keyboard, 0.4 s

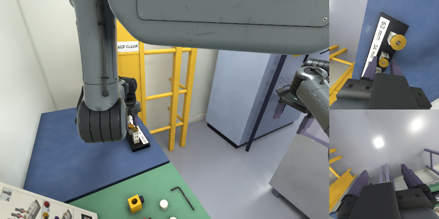R 498 342 518, 0 100 0, 27 0 -96, 94. L -152 465 644, 0 100 0, -77 0 -64, 40. Base. Camera 538, 2 50 87, 100 -3 0

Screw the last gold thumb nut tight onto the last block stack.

L> q39
